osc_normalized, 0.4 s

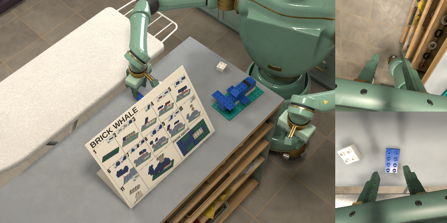R 551 -430 900, -1 -13 -99, 100 -8 0, 48. L 553 165 915, -1 1 -100, -29 -96 0, 48. Base. Camera 1314 177 2179, -46 -30 -83, -43 90 -8

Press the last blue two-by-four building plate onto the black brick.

[0.024, 0.005, -0.030, 0.178, -0.030, -0.420, 0.13, 0.000, 0.000, 0.000, 0.000, 0.000, 0.000, 0.12, 0.000, 0.000, 0.000]
